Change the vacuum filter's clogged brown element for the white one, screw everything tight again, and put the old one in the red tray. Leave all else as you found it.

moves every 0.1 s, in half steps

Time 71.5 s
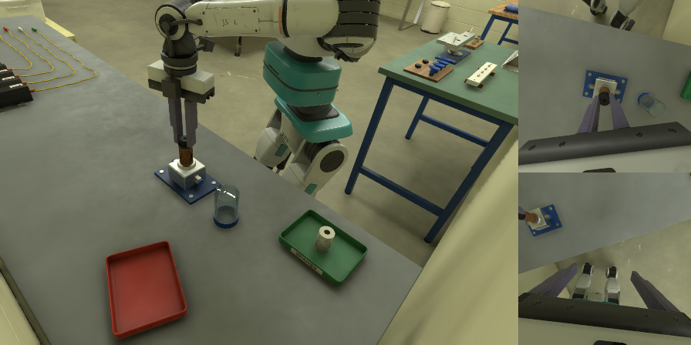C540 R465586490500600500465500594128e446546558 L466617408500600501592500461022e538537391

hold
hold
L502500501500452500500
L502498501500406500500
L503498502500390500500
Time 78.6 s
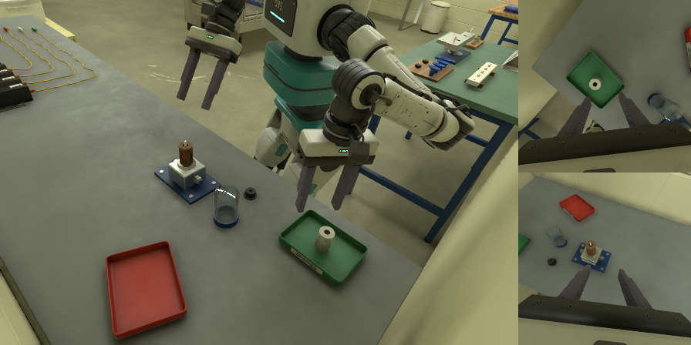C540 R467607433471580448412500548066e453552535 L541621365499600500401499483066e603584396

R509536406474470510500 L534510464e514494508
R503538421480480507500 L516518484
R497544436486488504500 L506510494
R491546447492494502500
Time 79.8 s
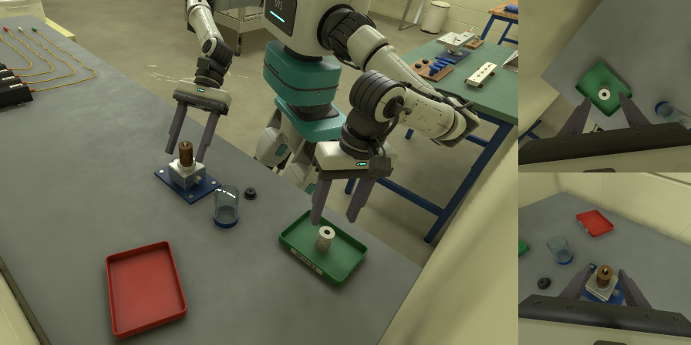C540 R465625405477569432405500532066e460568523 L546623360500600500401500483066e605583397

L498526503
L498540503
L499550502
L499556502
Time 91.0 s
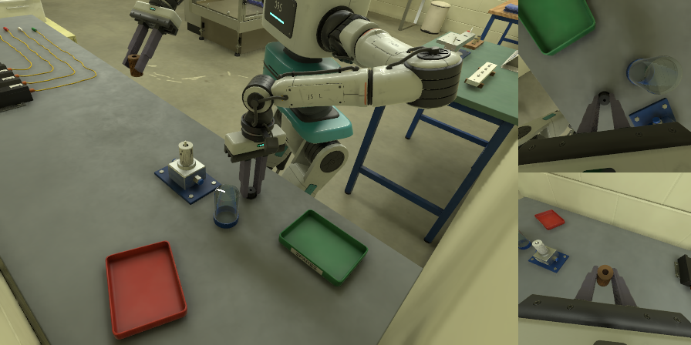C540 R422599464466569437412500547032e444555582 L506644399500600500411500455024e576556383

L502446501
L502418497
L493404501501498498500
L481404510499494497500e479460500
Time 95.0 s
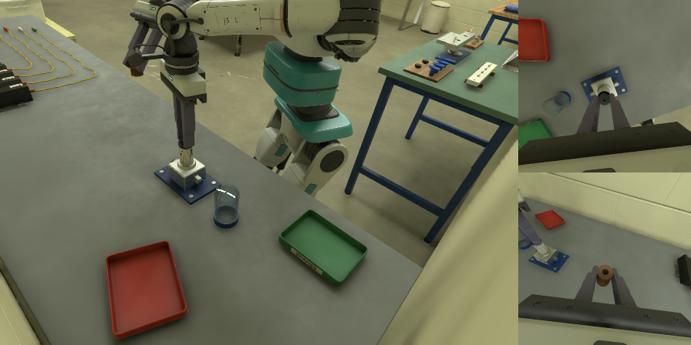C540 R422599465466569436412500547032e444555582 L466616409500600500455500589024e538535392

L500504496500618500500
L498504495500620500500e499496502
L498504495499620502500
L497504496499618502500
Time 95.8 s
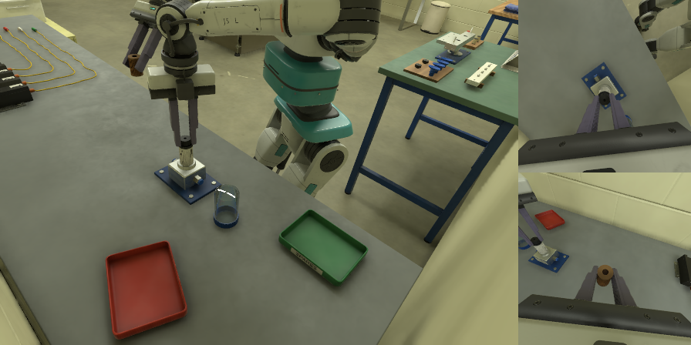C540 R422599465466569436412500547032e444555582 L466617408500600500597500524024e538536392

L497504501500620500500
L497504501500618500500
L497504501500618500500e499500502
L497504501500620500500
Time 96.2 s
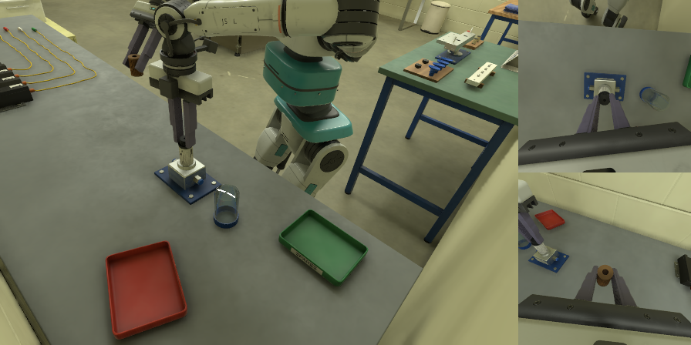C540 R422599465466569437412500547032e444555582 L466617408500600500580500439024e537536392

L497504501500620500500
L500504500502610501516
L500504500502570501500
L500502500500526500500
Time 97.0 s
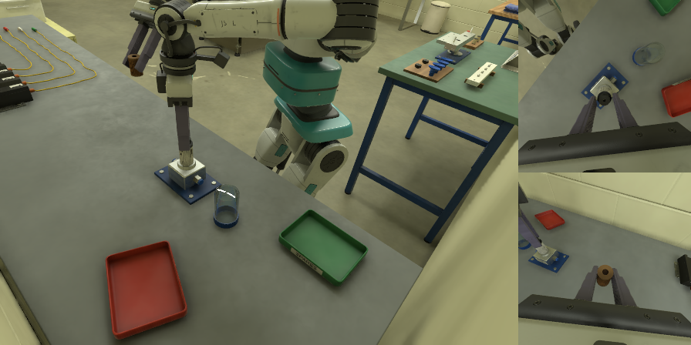C540 R422599465466569437412500547032e444555582 L465617408500600500515500401040e537538391

L498500499500404500500
L497500501500386500500
L499500502500384500500
L500500500500384500500
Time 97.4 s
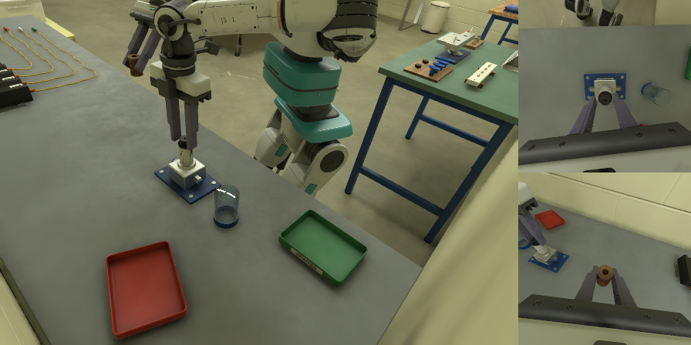C540 R422599465466569437412500547032e444555582 L465617408500600501587500450040e537534393

L502500501500386500500
L502500501500386500500
L500500500500386500500
L500500500500384500500
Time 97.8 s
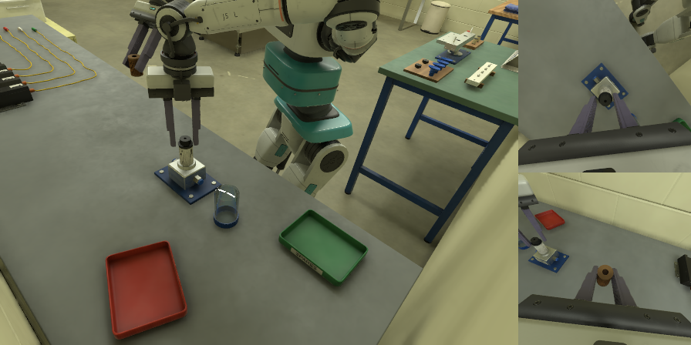C540 R422599465466569437412500547032e444555582 L465617408499600501594501534040e537530395

L500498500500384500500
L500500500500386500500
L500500500501386498500e494486510
L500500500501386498500e496496503
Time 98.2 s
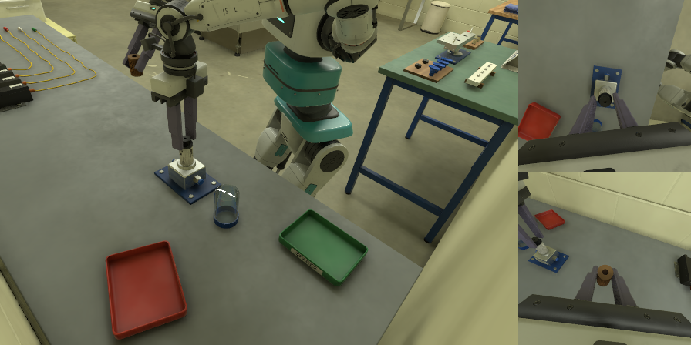C540 R422599465466569437412500547032e444555582 L466617408499600500535500594040e536526397

L501500498500384500500e500498500
L501502498500384500500e501502498
L500500500500386500500e500500500
L500500500500386500500e500502500
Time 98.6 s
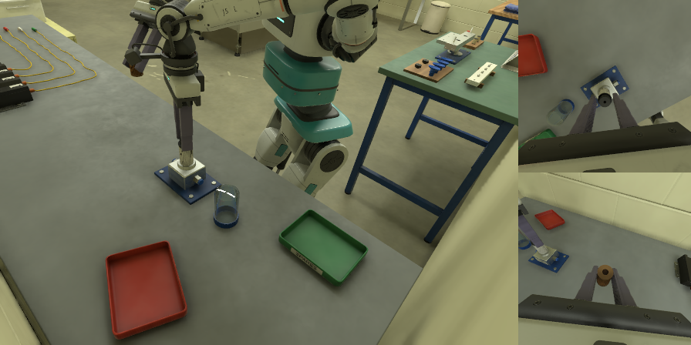C540 R422599464466569437412500547032e444555582 L466617408500600499451500587040e536526397

L502500501500386500500e500500500
L503500499500384500500e501502498
L501500498500384500500e500498500
L500500500500386500500e500502500
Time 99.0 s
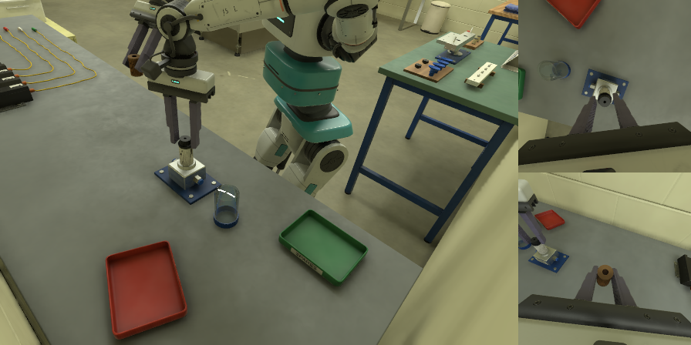C540 R422599464466569437412500547032e444555582 L466617408500600499402501519040e536526397

L500498500500386500500e500500500
L500500500502384501500e501502498
L499500502502392501472
L499500502500434500500
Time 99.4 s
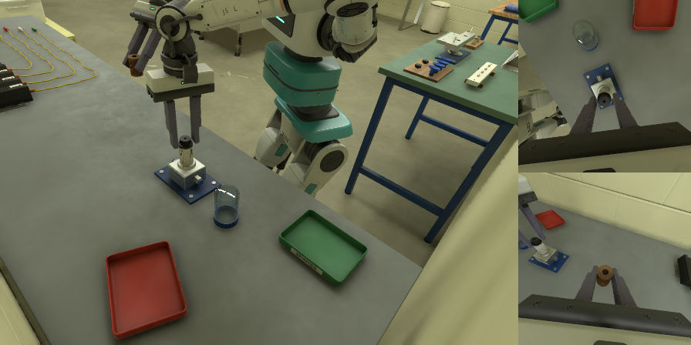C540 R422599464466569437412500547032e444555582 L466617408500600500418501442040e536526398

L499498502500476500500
L502500501500496500500
hold
hold
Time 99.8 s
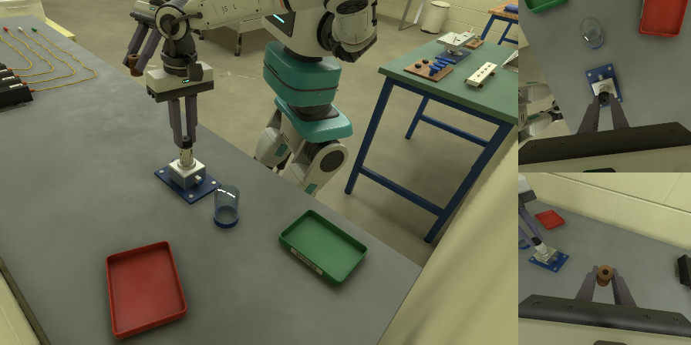C540 R422599465466569436412500547032e444555582 L466617409501600500421501439022e536525398

L499500497500550500500
L499500497500600500500
L499500497499618502500
L499500497499620502500
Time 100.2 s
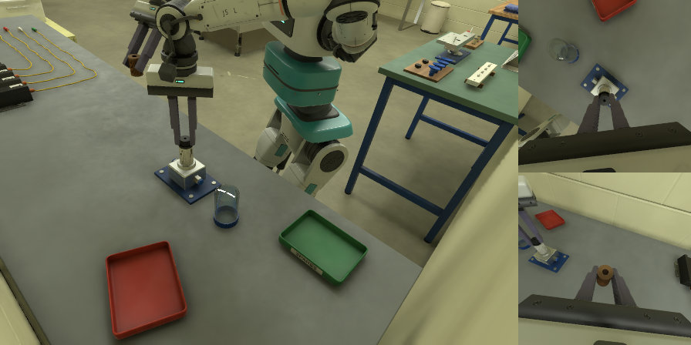C540 R422599465466569436412500547032e444555582 L466617409501600500400501504022e537528396

L499500497500620500500
L499500497500620500500e506526485
L499500497499620502500
L499502497500620500500
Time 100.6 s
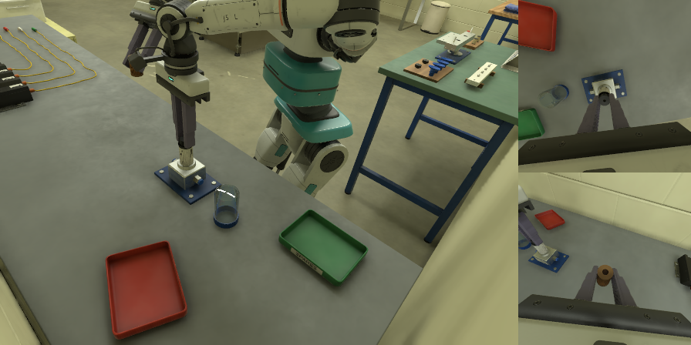C540 R422599465466569436412500547032e444555582 L466617409500600499441501581022e538533393

L498502499500620500500
L498502499500620500500
L498502499500620500500
L498502499502618501500e502502497
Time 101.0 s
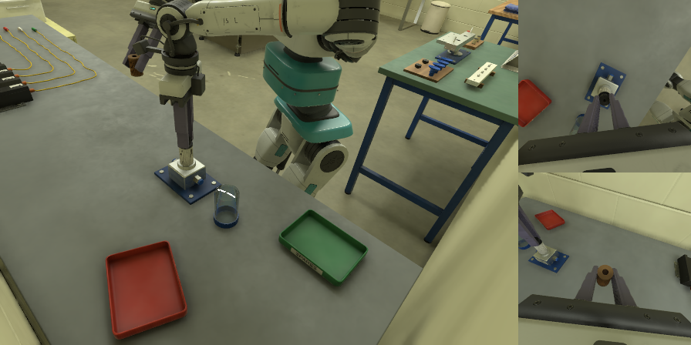C540 R422599465466569436412500547032e444555582 L466617408500600500527500596022e538536392

L497502501502618501500
L499502502500620500500e500500500
L499502502500620500500
L499502502500620500500
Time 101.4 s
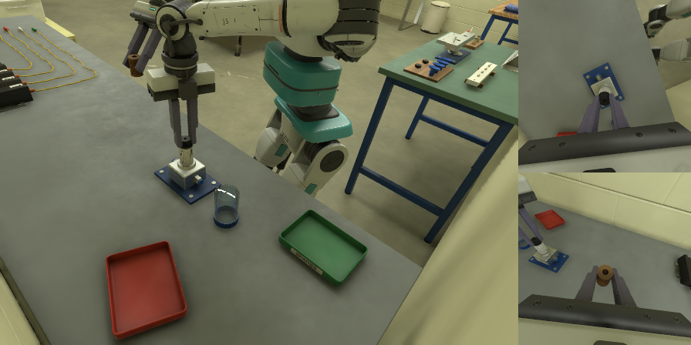C540 R422599464466569437412500547032e444555582 L466617408500600500592500539022e538536392

L499502502502618501500e500500500
L499502502500618500500e500492504
L499502502500620500500
L501502503500620500500e500500500
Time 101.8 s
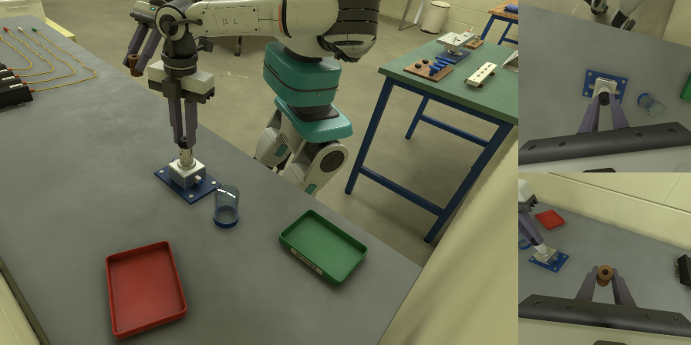C540 R422599465466569437412500547032e444555582 L466617408500600500593500463022e538536392

L502502501500618500500
L502502501501618498500
L502502501501620498500
L502502501500612500518
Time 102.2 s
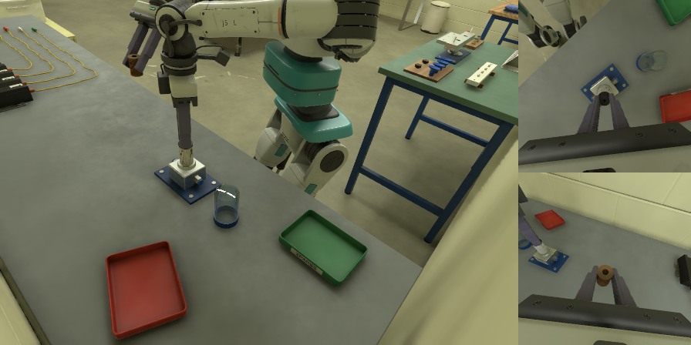C540 R422599465466569437412500547032e444555582 L466617409500600500518500402022e538537391

L502502501500570500500
L502502501501526498500
hold
hold
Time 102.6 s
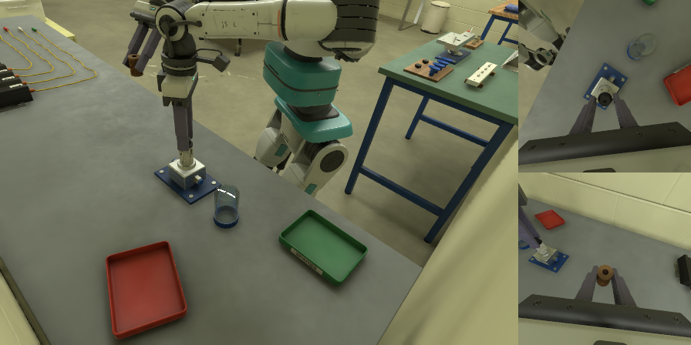C540 R422599465466569436412500547032e444555582 L466617409501600500497500400040e538538391

hold
hold
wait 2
L500500500500450500500
L500500500500400500500
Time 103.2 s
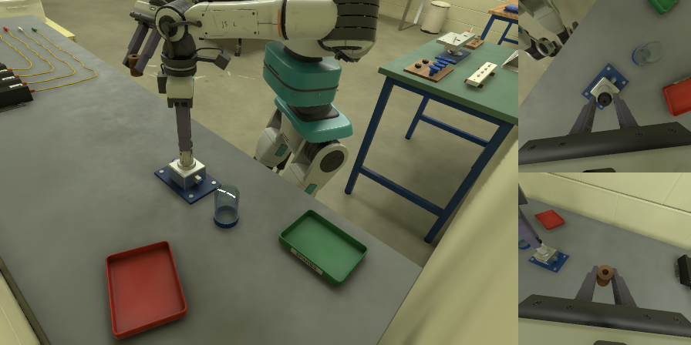C540 R422599464466569437412500547032e444555582 L466617409501600501523501403040e538538391

L500498500500382500500
L500500500500382500500
L500500500500382500500
L499500502500380500500
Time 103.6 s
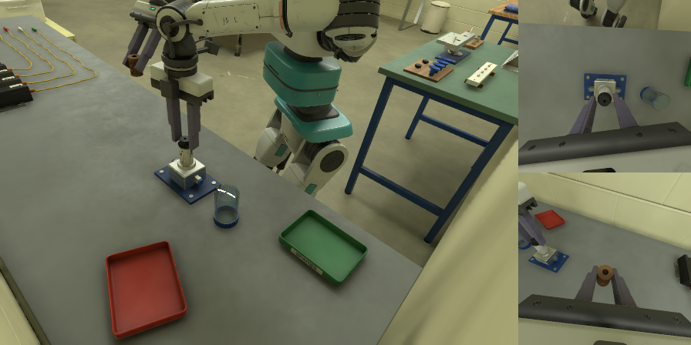C540 R422599464466569437412500547032e444555582 L466617409500600501590501457040e538534393

L499498502498380499500
L500500500498382499500
L501500498500382500500
L501500498500382500500
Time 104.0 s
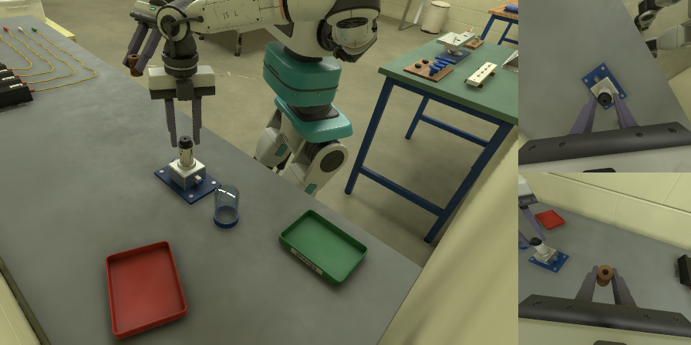C540 R422599464466569437412500547032e444555582 L466617408500600500590500544040e537529395

L500500500500382500500
L500500500500380500500
L500500500500382500500e498494503
L500500500500382500500
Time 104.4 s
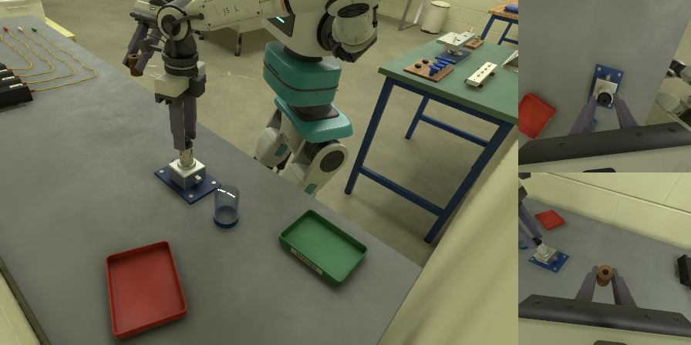C540 R422599465466569436412500547032e444555582 L466617409499600500522501598040e537526397

L501502498500380500500e499504497
L500500500500382500500
L502500501500382500500e502504497
L500498500500382500500
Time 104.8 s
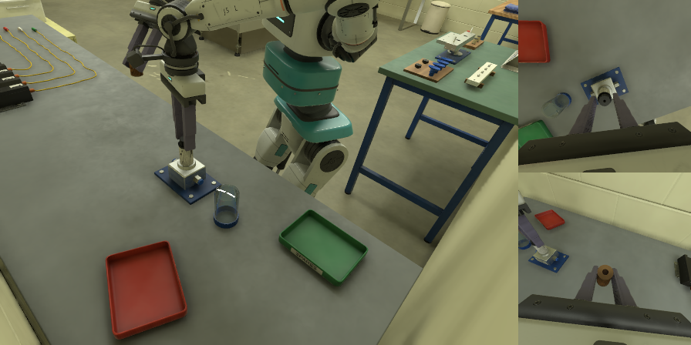C540 R422599465466569436412500547032e444555582 L466617409500600499437501578040e536526397

L501500498502380501500e501504498
L500498500500380500500e502504497
L502500501500382500500e499504497
L500500500500382500500e500498500
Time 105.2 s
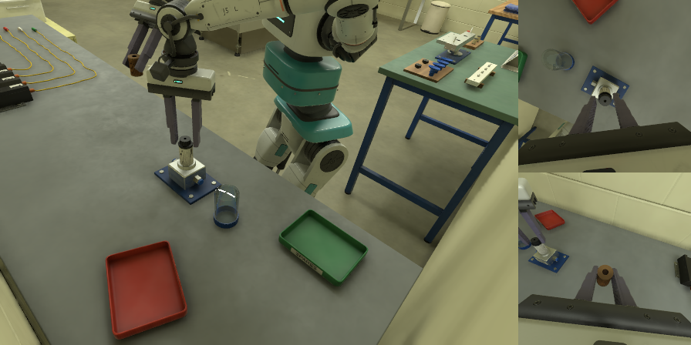C540 R422599465466569437412500547032e444555582 L466617409501600499400501500040e536526397

L500500500502382501500e500502500
L498498499500390500472
L498500499500430500500
L500500500500474500500
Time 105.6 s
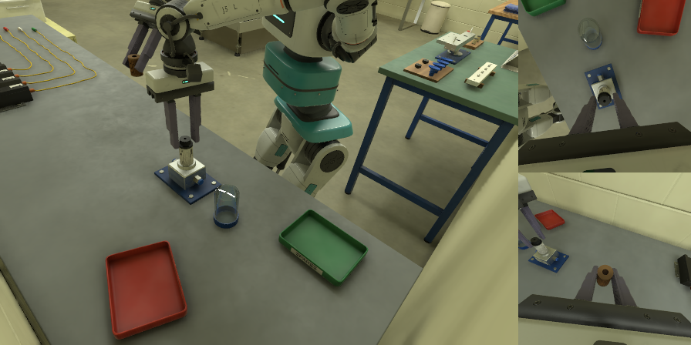C540 R422599465466569437412500547032e444555582 L466617409501600500420501439030e536525398

hold
L500500500
hold
hold
L500500500500550500500
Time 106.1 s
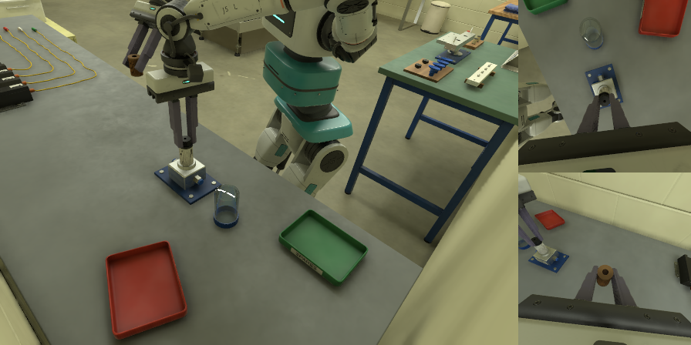C540 R422599465466569436412500547032e444555582 L466617409501600500418501443023e536525399

L500500500500600500500
L500498500500618500500
L500498500500618500500
L500498500500618500500e505526482
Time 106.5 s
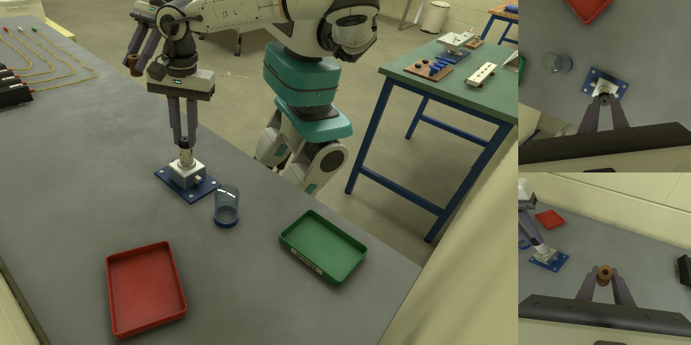C540 R422599464466569437412500547032e444555582 L466617409500600499404501527023e537529396

L500498500500620500500
L500498500500620500500
L500500500500618500500
L501498498500618500500
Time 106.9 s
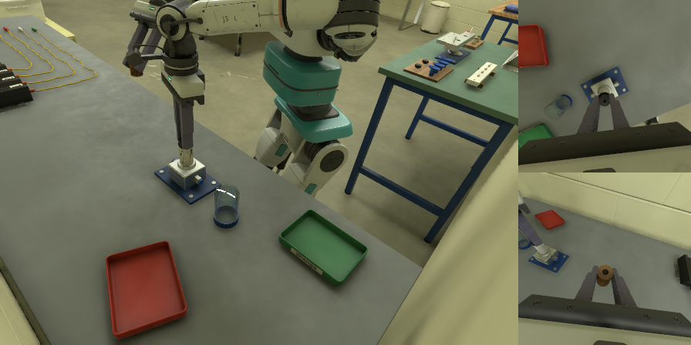C540 R422599465466569436412500547032e444555582 L466617409500600499461500592023e538533393

L501498498500618500500
L501498498500620500500
L500498500500620500500e500504500
L500498500500618500500
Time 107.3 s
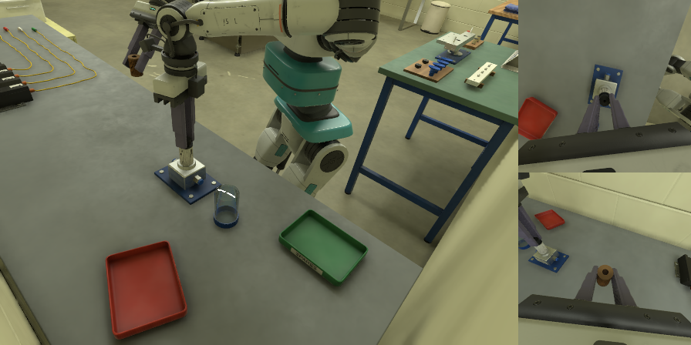C540 R422599465466569437412500547032e444555582 L466617409499600500538500593022e538535392

L500498500500618500500
L500500500500620500500e499496502
L500500500500620500500
L501500498500618500500e500498500
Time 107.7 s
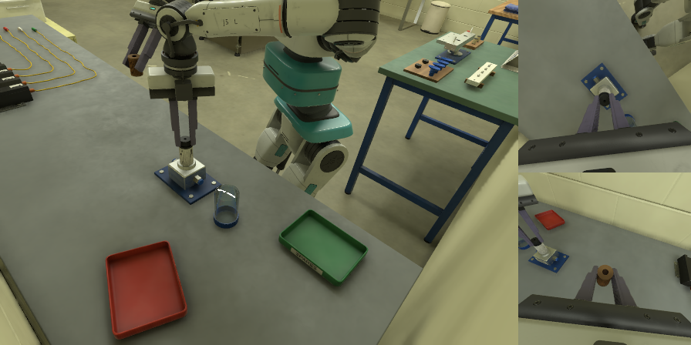C540 R422599465466569436412500547032e444555582 L466617408500600501598500517022e538536392

L499500497500618500500e499496502
L499500497500620500500
L498500499500620500500
L501500498499618502500e500496500
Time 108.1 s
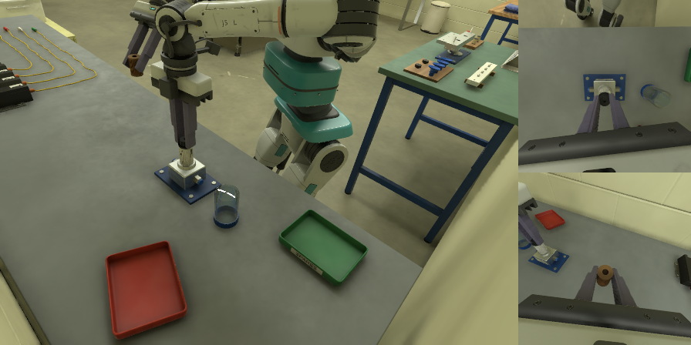C540 R422599465466569436412500547032e444555582 L466617409500600501575500434022e538536392

L501500498499618502500
L501500498500620500500
L499500497500612500518
L499500497500570500500
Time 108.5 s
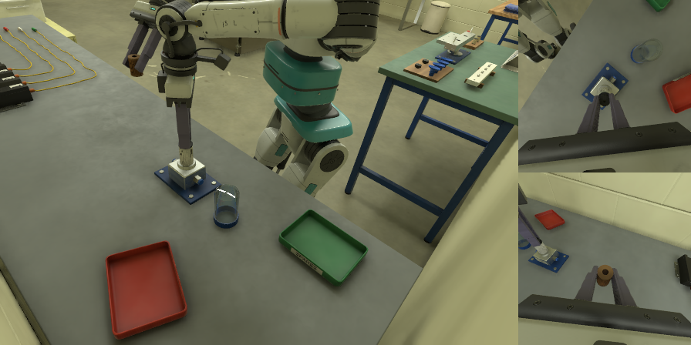C540 R422599465466569436412500547032e444555582 L466617409500600500502500400022e538537391

L499500497500524500500
hold
L500500500
hold
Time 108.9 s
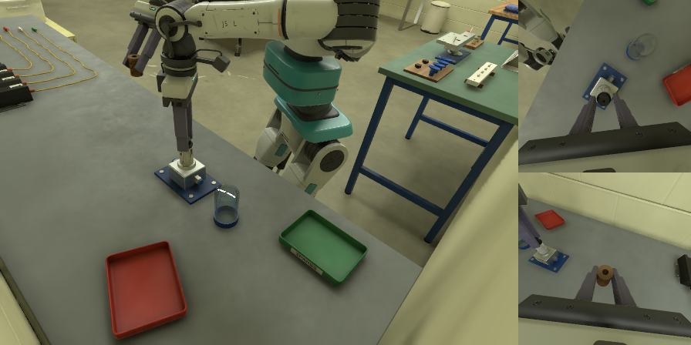C540 R422599464466569437412500547032e444554582 L466617408500600500497500400040e538537391

L501500503500500500500
hold
hold
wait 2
L498500499500450500500
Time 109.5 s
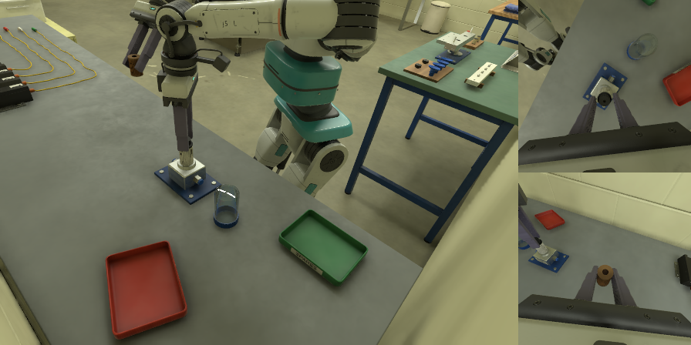C540 R422599465466569437412500547032e444554582 L466617409500600500497500400040e538537391

L498500499500400500500
L500500500500382500500
L502500501500382500500
L500500500500382500500
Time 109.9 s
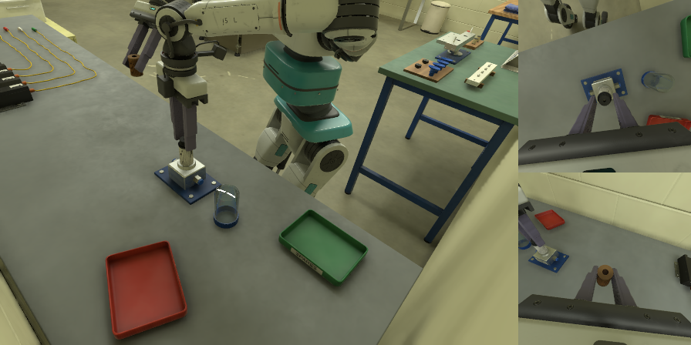C540 R422599465466569437412500547032e444554582 L466617408500600500571500429040e538534392

L500498500500382500500e501488507
L500498500500382500500
L501500498500382500500
L501500498500380500500
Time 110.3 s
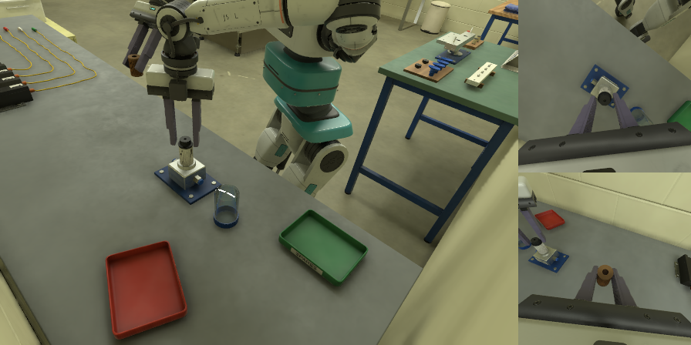C540 R422599465466569437412500547032e444555582 L466617408499600500600501500040e538531394

L500500500500380500500
L499500502500382500500
L499500502500382500500
L500500500501382498500e495494504
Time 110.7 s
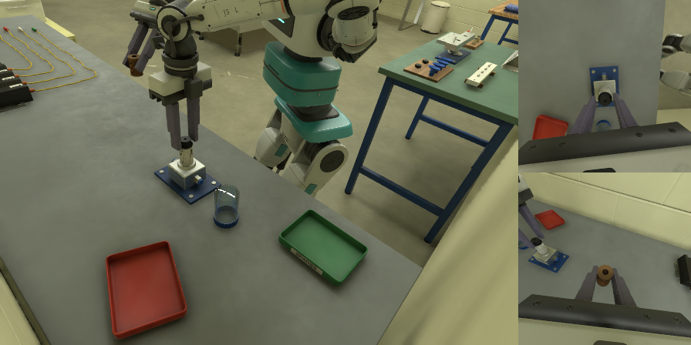C540 R422599465466569437412500547032e444555582 L466617408499600500553501585040e537526397

L500500500501382498500
L500500500500380500500e500502500
L500498500500380500500e502504497
L503500499500382500500e502506497
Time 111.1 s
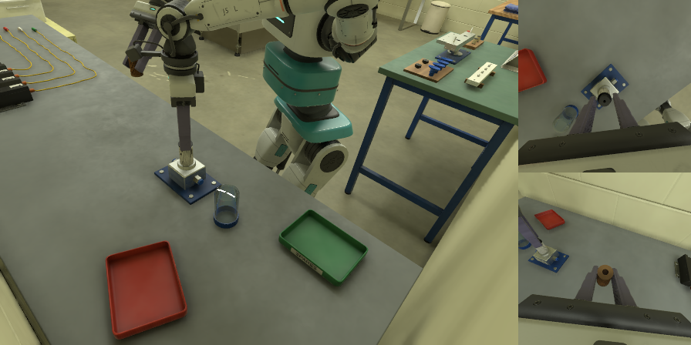C540 R422599465466569436412500547032e444555582 L466617409500600500467500594040e536526397

L503502499500382500500e500500500
L502502501500382500500e500502500
L499500502500380500500e497498501
L500500500500380500500e498500499
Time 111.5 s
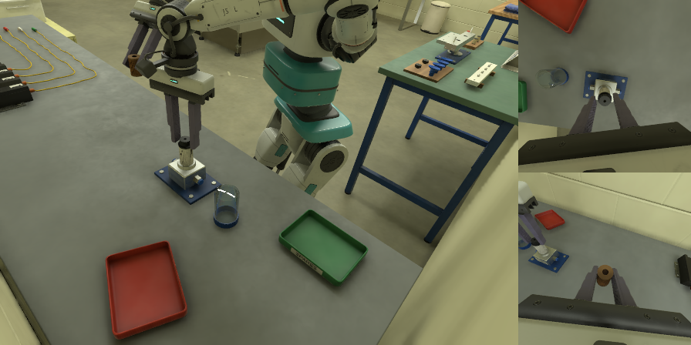C540 R422599465466569437412500547032e444555582 L466617409500600499410501543040e536526397

L498500499500390500472
L500500500500432500500
L499498502500474500500
hold
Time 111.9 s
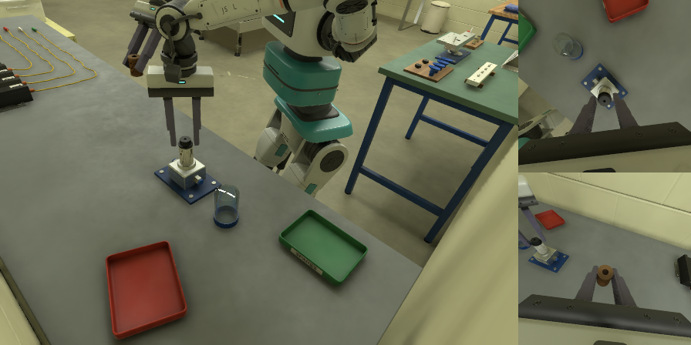C540 R422599465466569436412500547032e444555582 L466617409501600500402501480037e536525398

hold
hold
hold
hold
L500502500500550500500
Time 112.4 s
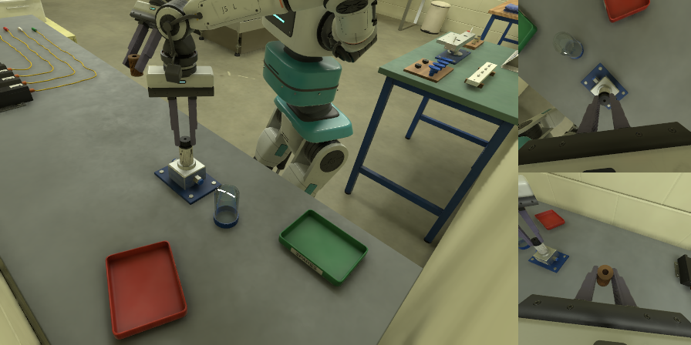C540 R422599465466569436412500547032e444555582 L466617409501600500401501484023e536525398

L500502500500600500500
L500502500500618500500
L500502500502620501500
L498502499502620501500
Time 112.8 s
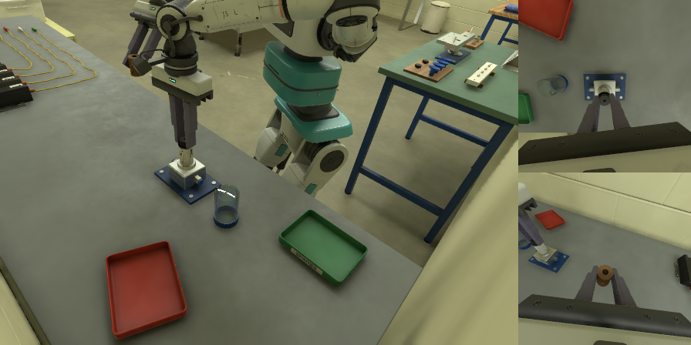C540 R422599465466569436412500547032e444555582 L466617409500600500425500566023e537529395

L498502499500620500500
L498502499500620500500
L498502499500618500500e502524488
L498502499500618500500
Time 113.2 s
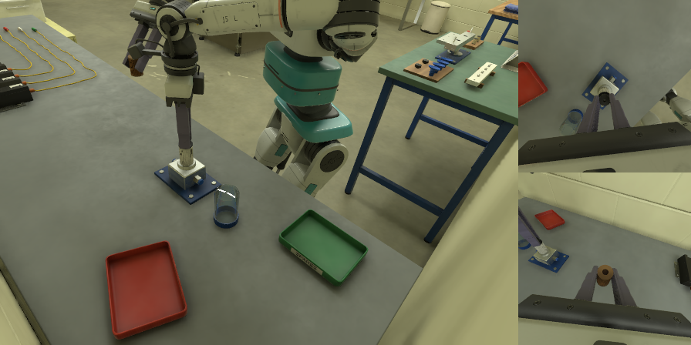C540 R422599465466569436412500547032e444555582 L466617409500600500505500600023e537533393

L498502499500620500500
L500502500500620500500
L500502500502618501500e504502497
L500502500502618501500
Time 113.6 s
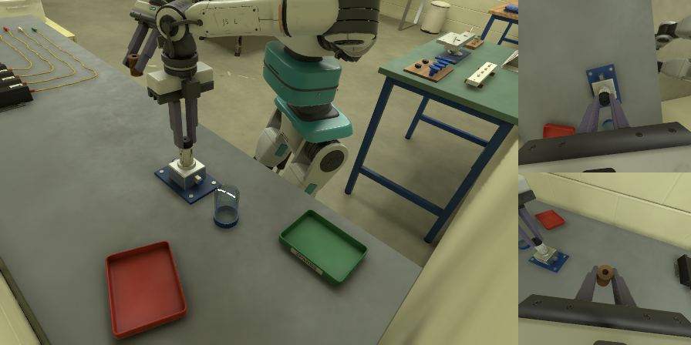C540 R422599465466569436412500547032e444555582 L466617408500600500581500559023e538536392

L500502500500620500500
L500502500500620500500e501496503
L500502500500618500500
L500502500500618500500
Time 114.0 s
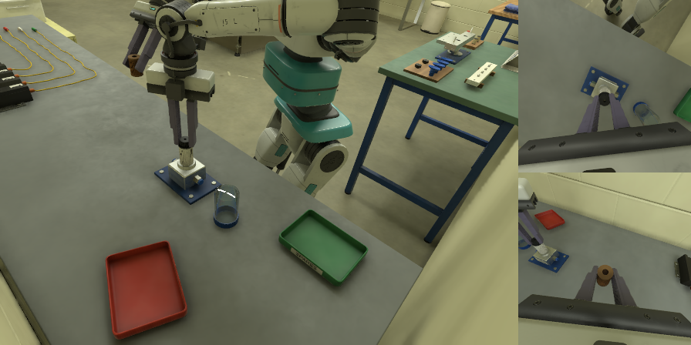C540 R422599465466569436412500547032e444555582 L466617408500600500596500473023e538536392

L500502500500620500500e500498500
L500502500500620500500
L500502500500618500500
L499502497500618500500
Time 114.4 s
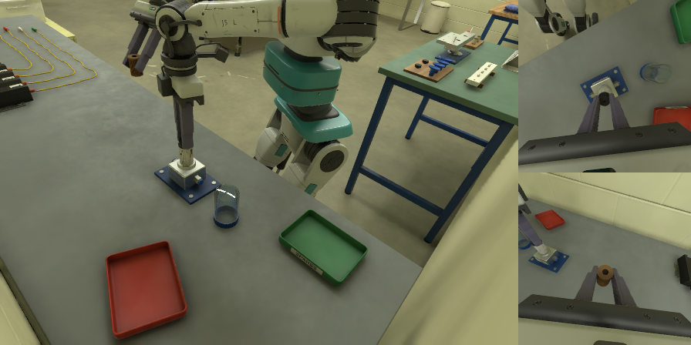C540 R422599465466569436412500547032e444555582 L466617409500600500539500408022e538537391

L499502497500612500518
L499502497500570500500
L498502499500524500500
L498502499500504500500
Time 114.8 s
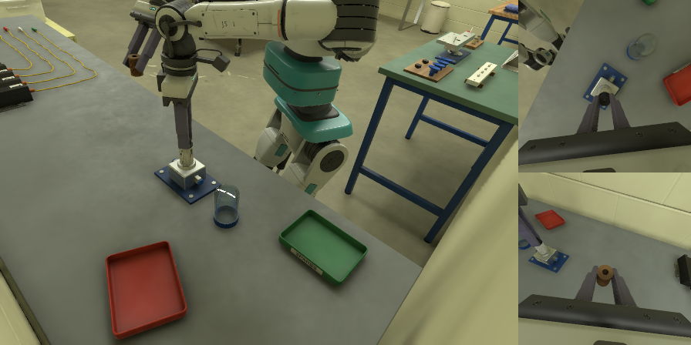C540 R422599465466569436412500547032e444555582 L466617409501600500497500400035e538538391

hold
hold
hold
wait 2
L500500500500452500500
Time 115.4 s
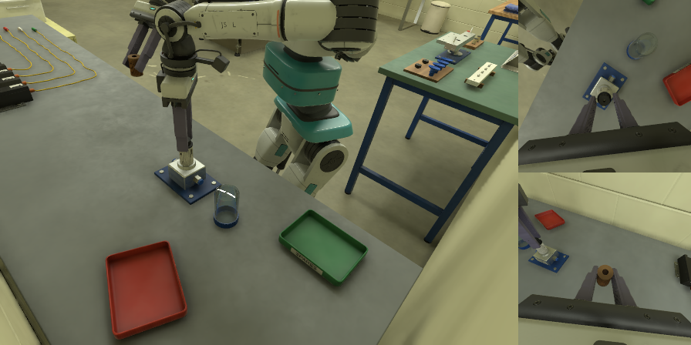C540 R422599465466569437412500547032e444555582 L466618408501600500497500400040e537538391

L502500501500406500500
L502500501500390500500
L502500501500390500500
L500498500500388500500
